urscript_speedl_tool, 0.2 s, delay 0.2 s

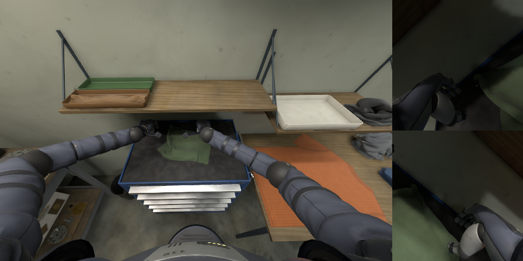R 21 610 533, -4 95 31, -10 -31 94, 47, tips 15 16 124, 21 78 125, 4 78 125, -13 78 121, -27 80 109. L -252 612 536, 2 95 32, -8 32 -94, 38, tips 15 -21 124, 21 -73 125, 4 -73 125, -13 -73 121, -28 -75 109. Base. Head 0 49. Camera 1645, 0 75 66, 100 0 0

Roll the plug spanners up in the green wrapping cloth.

speedl(in_tool([0.088, -0.102, -0.031, 0.21, -0.04, 0.13]), a=5) # right
rq_move(130) # right
set_thumb([0.000, 0.000, 0.000]) # right
set_index([0.000, 0.000, 0.000]) # right
set_middle([0.000, 0.000, 0.000]) # right
set_ring([0.000, 0.000, 0.000]) # right
set_little([0.000, 0.000, 0.000]) # right
speedl(in_tool([-0.056, 0.137, -0.064, -0.19, 0.00, 0.11]), a=5) # left
rq_move(155) # left
set_thumb([0.000, 0.000, 0.000]) # left
set_index([0.000, 0.000, 0.000]) # left
set_middle([0.000, 0.000, 0.000]) # left
set_ring([0.000, 0.000, 0.000]) # left
set_little([0.000, 0.000, 0.000]) # left
set_base([0.000, 0.000, 0.00])
set_head([0.00, 0.00])
